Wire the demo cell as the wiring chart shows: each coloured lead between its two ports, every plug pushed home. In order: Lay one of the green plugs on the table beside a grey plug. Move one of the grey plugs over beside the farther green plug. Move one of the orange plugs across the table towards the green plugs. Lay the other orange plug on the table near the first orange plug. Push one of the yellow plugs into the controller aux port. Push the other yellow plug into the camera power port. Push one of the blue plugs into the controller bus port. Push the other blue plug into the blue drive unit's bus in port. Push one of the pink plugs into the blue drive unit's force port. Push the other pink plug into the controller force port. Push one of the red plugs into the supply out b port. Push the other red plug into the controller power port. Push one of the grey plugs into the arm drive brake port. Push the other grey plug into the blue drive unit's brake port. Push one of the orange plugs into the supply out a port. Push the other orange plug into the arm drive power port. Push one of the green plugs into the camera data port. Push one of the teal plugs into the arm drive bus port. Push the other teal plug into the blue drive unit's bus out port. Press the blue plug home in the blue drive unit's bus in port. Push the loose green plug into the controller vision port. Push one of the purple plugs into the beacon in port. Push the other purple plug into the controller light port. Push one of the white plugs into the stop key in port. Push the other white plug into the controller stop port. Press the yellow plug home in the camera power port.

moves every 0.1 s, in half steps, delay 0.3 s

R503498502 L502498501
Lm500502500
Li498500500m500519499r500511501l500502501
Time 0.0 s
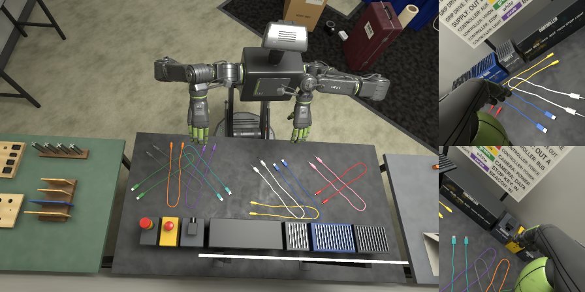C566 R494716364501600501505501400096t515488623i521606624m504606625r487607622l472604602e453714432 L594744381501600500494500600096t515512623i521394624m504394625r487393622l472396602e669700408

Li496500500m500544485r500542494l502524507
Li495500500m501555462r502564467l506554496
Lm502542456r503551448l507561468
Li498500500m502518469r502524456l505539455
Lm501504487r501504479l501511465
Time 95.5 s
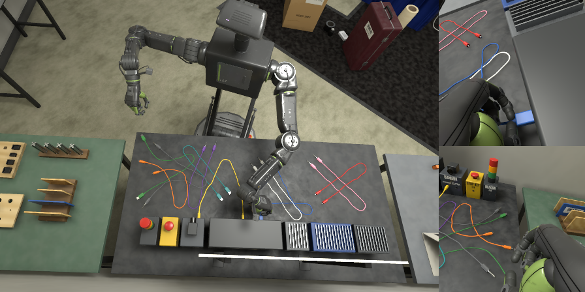C566 R426757407535593487465500406004t517533606i518561608m506544574r490540566l479539559e410740507 L566804296495595468401490486000t516462607i520447608m507455563r490457556l478458551e590748366

L504470521500502500500i499496500m499499505r500501505l500500502
L508464526500508500500t500501500i499499500r500500502
L511466529498518499500
L517470531498536499500i500501500m500500501l500500501
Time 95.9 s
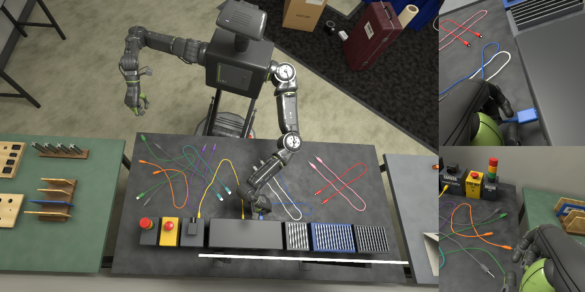C566 R426757407535593487465500406004t517533606i518561608m506544574r490540566l479539559e410741507 L565803297495595468401490487003t517466606i518440608m507457571r490460564l478461557e592747366

L519474535498552499500
L524476541498566499500e602480529
L529478548498576499500e612476542
L534482551498582499500e621474559
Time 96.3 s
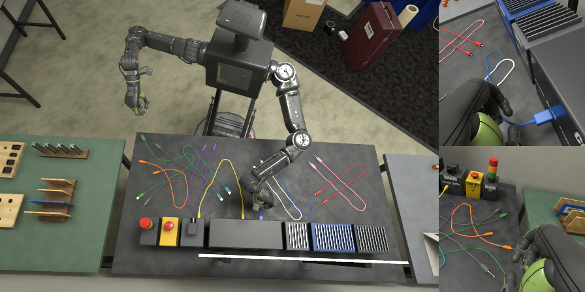C566 R426757407535593487465500406004t517533606i518561608m506544574r490540566l479539559e410741507 L566796302492594468400491497005t517467606i518438608m506456574r490460566l478460558e603746367

L537488554496586499500
L538490555496588499500
L538494555497588500500
L539496554496588502500
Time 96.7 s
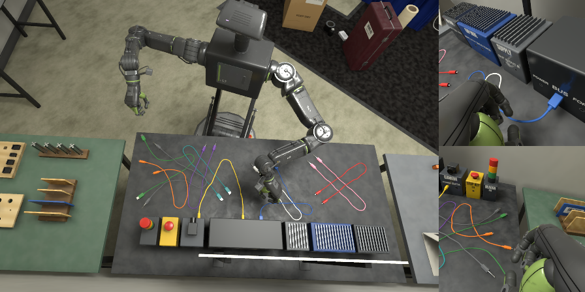C566 R426757407535593487465500406004t517533606i518561608m506544574r490540566l479539559e410740507 L571792312479594474412492546005t517467606i518439608m506456574r490460566l478460559e627741376

L538500552498586503500
L534500544498578503500
L530502536498566503500
L528504532498560503500
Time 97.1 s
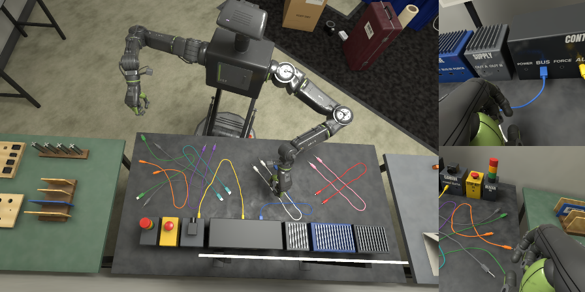C566 R426757407535593487465500406004t517533606i518561608m506544574r490540566l479539559e410740507 L580791326467594493466495594005t517467606i518439608m506456574r490460566l478460559e650735396

L527506531498558503500
L524506531498558503500
L525508532497558500500
L524512534499562502500
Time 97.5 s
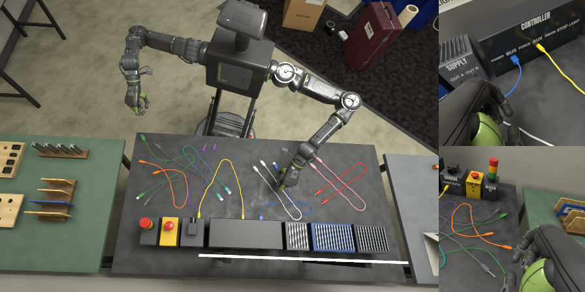C566 R426757407535593487465500406004t517533606i518561608m506544574r490540566l479539559e410740507 L586791336466594510518496598005t517467606i518439608m506456574r490460566l478460559e658730409

L525516537499568502500
L522520537499568504500
L520524533499568504500
L515526527500560503500
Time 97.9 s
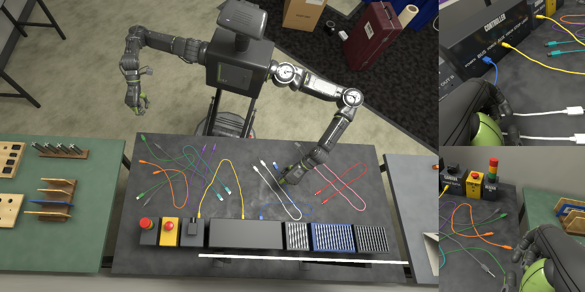C566 R426757407535593487465500406004t517533606i518561608m506544574r490540566l479539559e410740507 L592794344472593523558497581005t517467606i518439608m506456574r490460566l478460559e659729412

L511524519499548502500
L507530513500532500500e487508475
L505544509500516500500
L504540505
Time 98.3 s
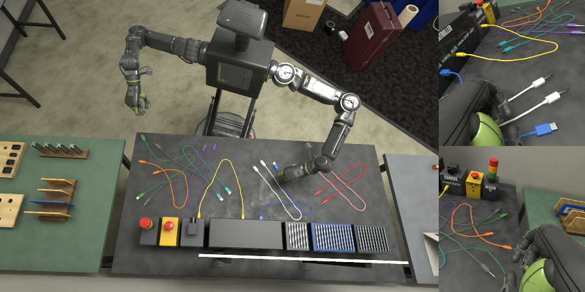C566 R426757407535593487465500406004t517533606i518561608m506544574r490540566l479539559e410740507 L597799351484593534589500545005t517467606i518439608m506456574r490460566l478460559e657733407

L502524504
hold
L500498500
hold
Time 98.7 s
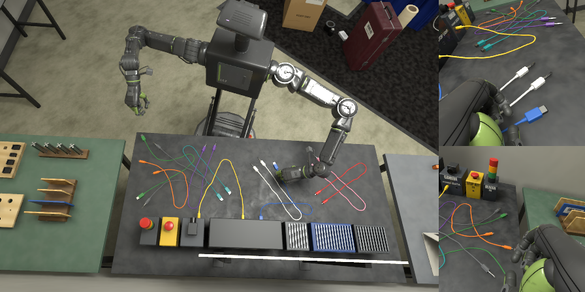C566 R426757407535593487465500406004t517533606i518561608m506544574r490540566l479539559e410740507 L598807353488593536595500530005t517467606i518439608m506456574r490460566l478460559e654735403

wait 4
L487504507500496500500
L478514516500492500500
L481524515500490500500
L487530510500490500500
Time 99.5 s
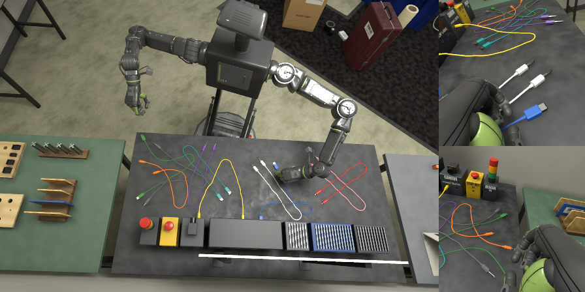C566 R426757407535593487465500406004t517533606i518561608m506544574r490540566l479539559e410740507 L598808353488593536595500531005t517467606i518439608m506456574r490460566l478460559e654735403

L494526505500494500500
L499522502
L500512500
hold
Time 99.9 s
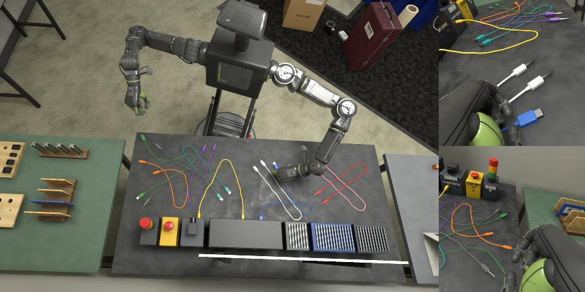C566 R426757407535593487465500406004t517533606i518561608m506544574r490540566l479539559e410740507 L594812356486593535593500537005t517467606i518439608m506456574r490460566l478460559e655736404

hold
Lt500496500i501505500
hold
Li500505500
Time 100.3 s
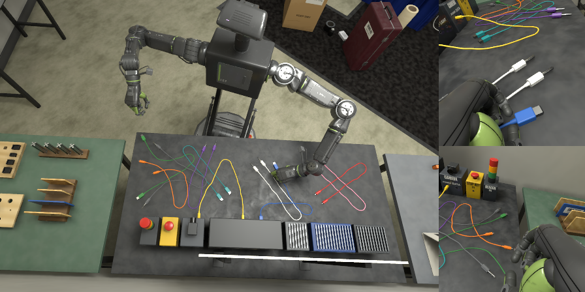C566 R426757407535593487465500406004t517533606i518561608m506544574r490540566l479539559e410740507 L594815356486593535593500538005t518467606i518439608m506456574r490460566l478460559e654737403

Li500505500
Lt499499501i500505500
Lt500503500i500500501
Lt500498499i501503498m500500499r500500499l501500500
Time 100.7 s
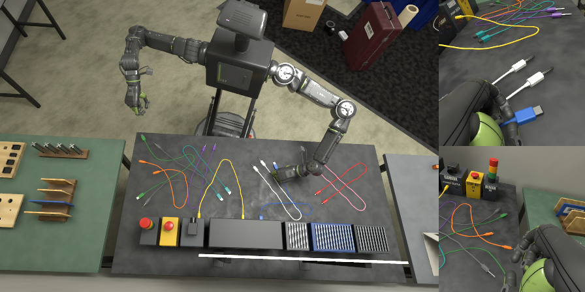C566 R426757407535593487465500406004t517533606i518561608m506544574r490540566l479539559e410740507 L594815356486593535593500538000t518464606i519444608m506456574r490460566l478460559e654737403

Lt500494497i501507496m500500497r500500497l501500498
Lt501490496i502509495
Lm500500497r500500497l501500497
L502496501m500500497r500500497
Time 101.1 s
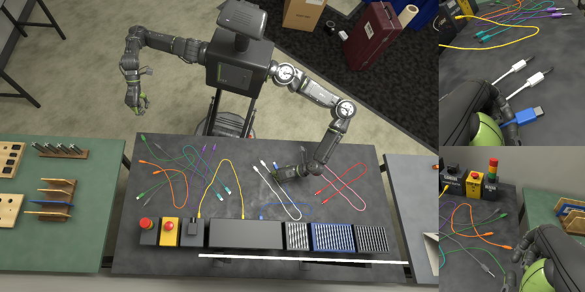C566 R426757407535593487465500406004t517533606i518561608m506544574r490540566l479539559e410740507 L594815356486593535593500538000t518464606i519446607m506456574r490460566l479460559e654737403

L500488500i499508496m500500497l500500498
L500472500500498500500t501493497i498507497m500500497r500500497l500500498
L501456498t501496498i498504498m500500497l500500498
L505450496500486500500t501496498m500500497r500499497l500499498
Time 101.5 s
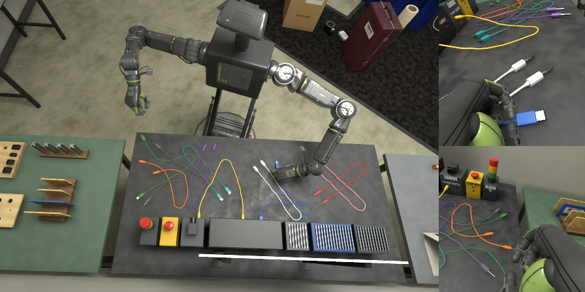C566 R426757407535593487465500406004t517533606i518561608m506544574r490540566l479539559e410740507 L594815356486593535593500538000t518463606i522448607m506456570r490460562l479460556e654737404

L508454493500468500500m500500497l500499498
L516456489500452500500
L522454482500440500500m500499498r500499499l500499499
L529454472500432503500
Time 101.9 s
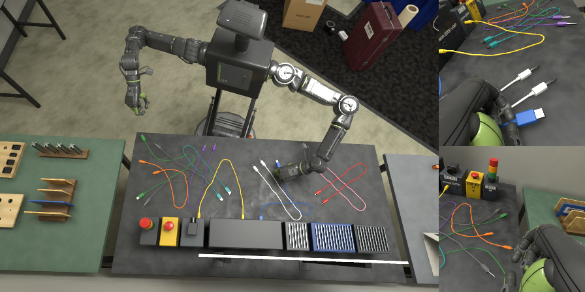C566 R426757407535593487465500406004t517533606i518561608m506544574r490540566l479539559e410740507 L594806355483593534589500545000t517463606i519448608m506456566r490460559l479460553e656734407

L536460467500428503500t501495498r499499499l500499499
L540470465500430500500r499499499
L538478464500434500500
L535486464502436501500t501493497i501506497r500499499
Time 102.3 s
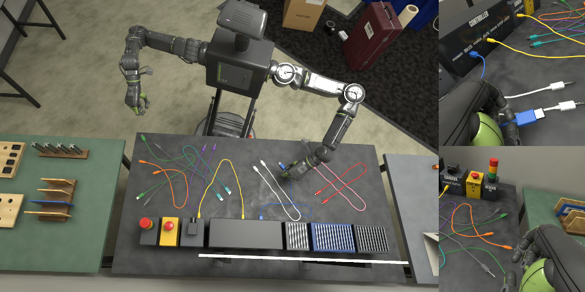C566 R426757407535593487465500406004t517533606i518561608m506544574r490540566l479539559e410740507 L599797350470593522560500580000t517463606i519448608m506455564r490459557l478459552e661727418

L534490463502438501500
L533490465502440501500m500500499
L535494464500440500500t502493496i502507496
L538496461500436500500t502491495i502508495
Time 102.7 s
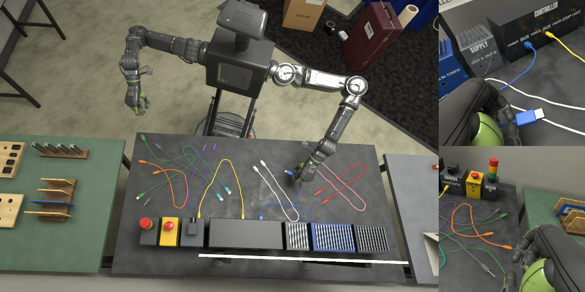C566 R426757407535593487465500406004t517533606i518561608m506544574r490540566l479539559e410740507 L606793343464593508521500598000t517463606i519448608m506455563r490458557l478458551e663723424

L540498458500430500500t502490495i501509494
L542498456500428500500
L541500454500426500500
L540502452500426500500
